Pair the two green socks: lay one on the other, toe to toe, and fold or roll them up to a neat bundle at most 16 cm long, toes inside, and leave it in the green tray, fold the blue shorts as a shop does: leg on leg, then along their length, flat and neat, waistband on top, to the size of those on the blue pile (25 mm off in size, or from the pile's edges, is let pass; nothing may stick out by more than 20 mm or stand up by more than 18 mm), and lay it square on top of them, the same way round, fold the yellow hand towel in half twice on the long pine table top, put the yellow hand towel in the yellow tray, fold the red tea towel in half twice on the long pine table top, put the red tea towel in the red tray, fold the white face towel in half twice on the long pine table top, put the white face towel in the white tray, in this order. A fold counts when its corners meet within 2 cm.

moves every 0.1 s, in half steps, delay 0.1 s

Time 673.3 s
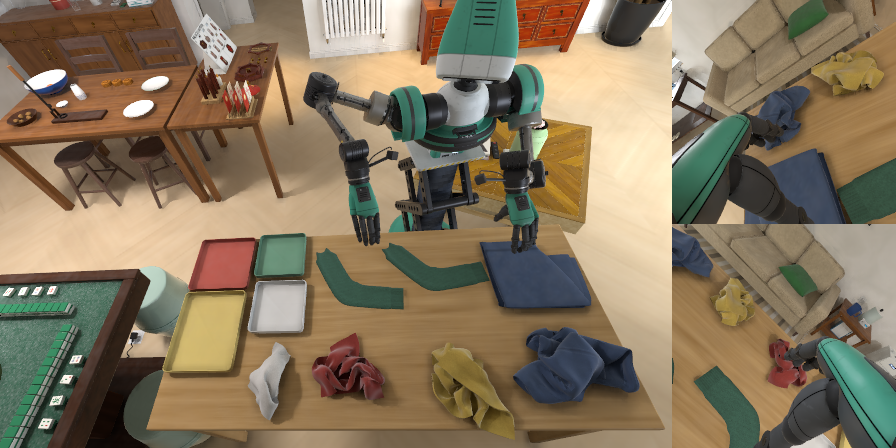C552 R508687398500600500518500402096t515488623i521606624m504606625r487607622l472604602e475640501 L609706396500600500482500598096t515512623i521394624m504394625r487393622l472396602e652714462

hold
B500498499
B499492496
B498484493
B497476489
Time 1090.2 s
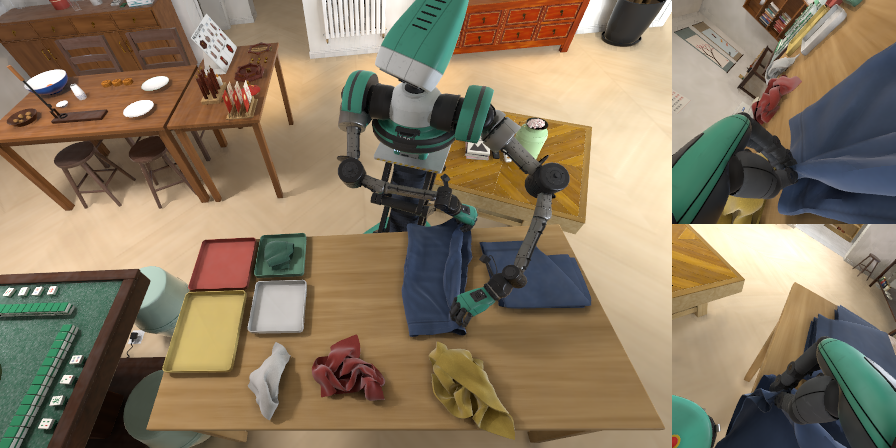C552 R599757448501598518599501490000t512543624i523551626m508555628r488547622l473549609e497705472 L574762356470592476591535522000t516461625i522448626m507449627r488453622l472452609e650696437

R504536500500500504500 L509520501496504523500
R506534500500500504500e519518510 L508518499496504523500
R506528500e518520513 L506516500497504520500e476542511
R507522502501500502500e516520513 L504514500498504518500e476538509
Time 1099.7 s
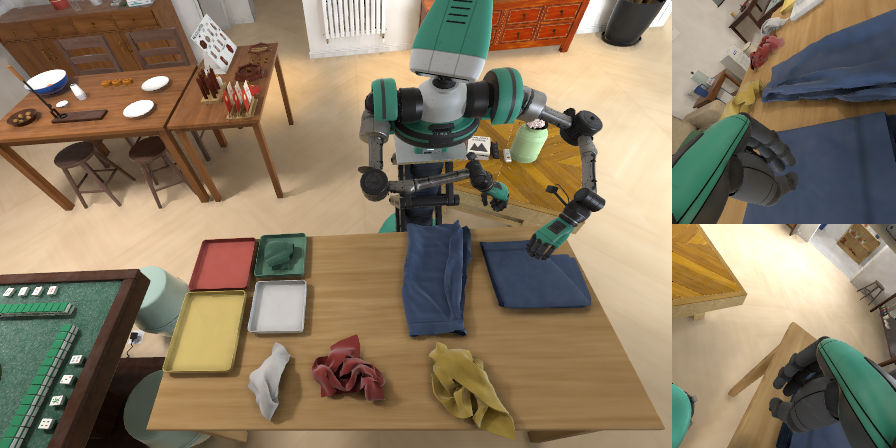C552 R622740455500600505600500502009t515535624i521559625m504558625r487558622l472560609e516701450 L644745404493600493588509547007t515464624i521442626m504442626r487442622l472440609e701694496

R463504482496506500500t500499500i500499500m500501500 L401500471504512494500
R463506482497506499500t501505499i500497499m500499500 L404500472502512495500
R463506482498504501500t500493503i501503501m500502501 L408500470503512497500
R463506482498504501500t500500501i500499500 L413500473503512497500e445514437
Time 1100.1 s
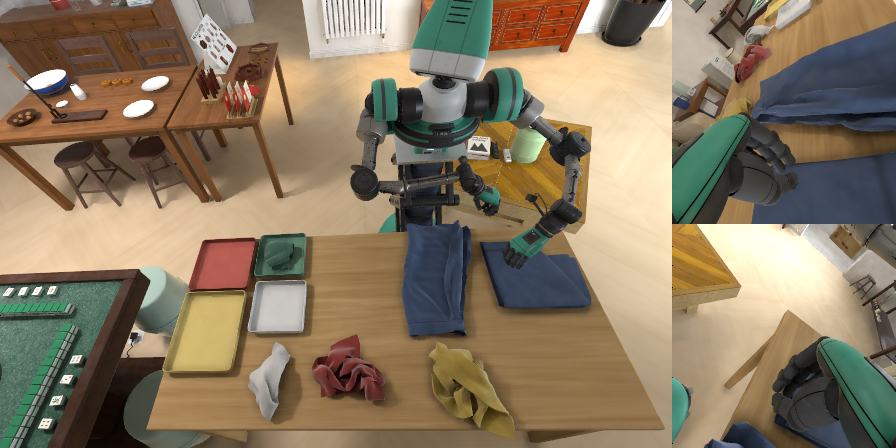C552 R615741450500600502600500497000t516541622i521554624m504556624r487558622l472560609e507701451 L624745397496600497592505540006t515463625i521443626m504443625r487442622l472440609e690703481

R461506482498506501500t499495502i500503501 L416502474503512497500
R461508482498506501500 L419502477501510497500
R461508482498504501500 L421502478501510497500
R460510483498504501500 L425502481501510497500
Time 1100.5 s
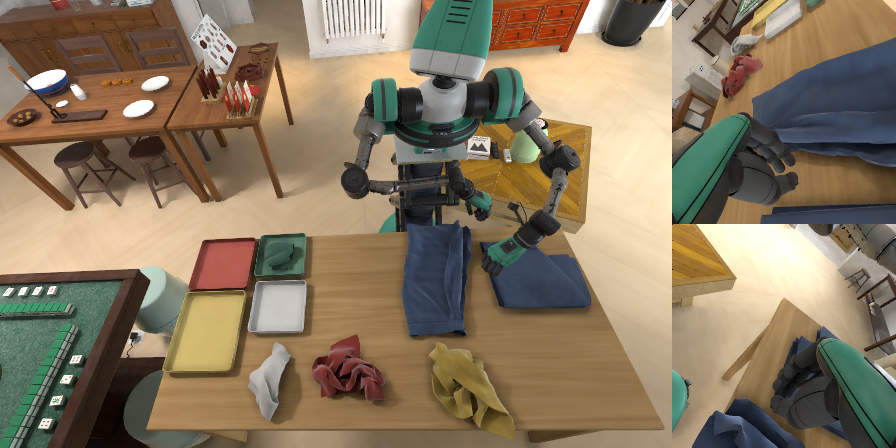C552 R606743447500600501600500493005t515537624i521557625m504557625r487558622l472560609e500700454 L606746392499600500595501532006t515463625i521443626m504443625r487442622l472440609e677706468

R460510483498504501500 L427504482499510498500
R460512483500504500500 L430506485500508500500
R460514483500506500500 L431508487500508500500
R458520484500506500500 L434514488498508501500
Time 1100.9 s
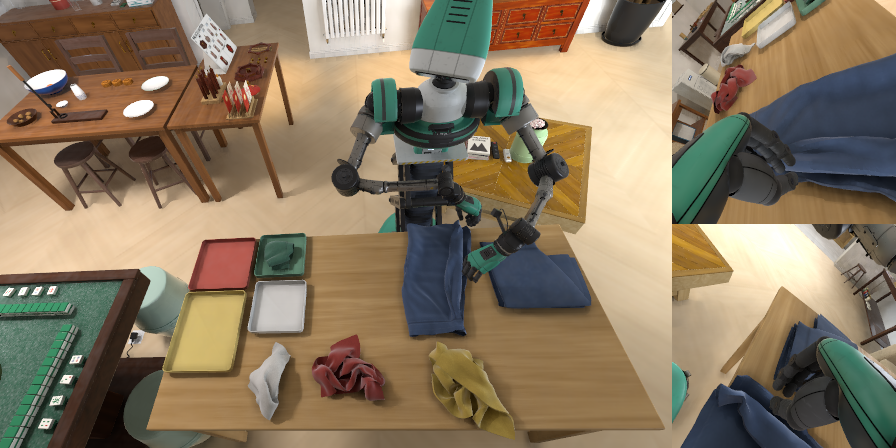C552 R598745443500600500600500490006t515536624i521557625m504557625r487558622l472560609e492700457 L590747389500600501597500525006t515463625i521443626m504443625r487442622l472440609e664707459

R456526484500504500500 L436522490498508501500
R454534485500504500500e463496522 L441530492500508500500
R454540485500504500500 L446534492500508500500
R461538487500504500500 L455534493498506501500
